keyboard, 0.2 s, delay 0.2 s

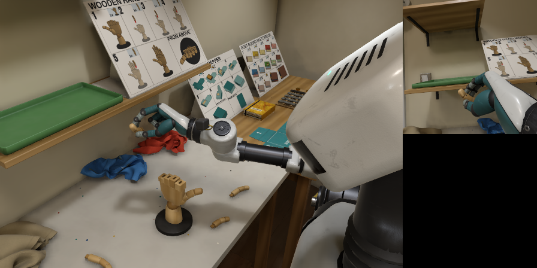R -164 434 774, -91 40 -12, -37 -64 67, 10, tips 15 34 124, 24 59 125, 6 60 125, -10 43 56, -22 42 51. Base. Camera 761, 0 50 87, 100 0 0

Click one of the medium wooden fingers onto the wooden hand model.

> d5 r4 s4 k3 e2 j3 x10
